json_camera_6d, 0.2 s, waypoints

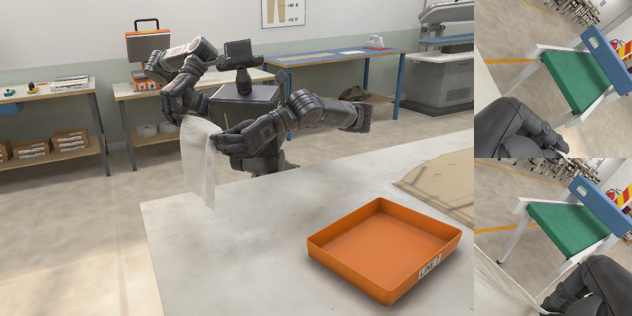R -164 -102 988, -2 97 24, -67 16 -72, 0, tips 15 42 125, 23 49 125, 6 46 126, -13 47 122, -28 49 109. L -46 -48 847, -91 9 41, 26 -64 73, 0, tips 16 -45 125, 25 -54 127, 4 -51 126, -13 -47 121, -28 -48 109. Camera 1407, -6 -92 -39
{"right": {"position": [-0.164, -0.102, 0.988], "rotation": [0.738, 0.178, -0.651, -0.674, 0.165, -0.720], "gripper": 0.000, "thumb": [0.015, 0.042, 0.125], "index": [0.023, 0.049, 0.125], "middle": [0.006, 0.046, 0.126], "ring": [-0.013, 0.047, 0.122], "little": [-0.028, 0.049, 0.109]}, "left": {"position": [-0.046, -0.048, 0.847], "rotation": [-0.329, -0.766, -0.552, 0.260, -0.636, 0.727], "gripper": 0.000, "thumb": [0.016, -0.045, 0.125], "index": [0.025, -0.054, 0.127], "middle": [0.004, -0.051, 0.126], "ring": [-0.013, -0.047, 0.121], "little": [-0.028, -0.048, 0.109]}}

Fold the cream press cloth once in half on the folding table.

{"right": {"position": [-0.165, -0.102, 0.988], "rotation": [0.738, 0.178, -0.651, -0.675, 0.165, -0.720], "gripper": 0.000, "thumb": [0.019, 0.072, 0.110], "index": [0.019, 0.033, 0.118], "middle": [0.005, 0.038, 0.121], "ring": [-0.013, 0.047, 0.122], "little": [-0.028, 0.049, 0.109]}, "left": {"position": [-0.046, -0.048, 0.847], "rotation": [-0.328, -0.766, -0.553, 0.260, -0.636, 0.726], "gripper": 0.000, "thumb": [0.019, -0.079, 0.109], "index": [0.019, -0.034, 0.118], "middle": [0.005, -0.042, 0.121], "ring": [-0.013, -0.048, 0.121], "little": [-0.028, -0.048, 0.109]}}
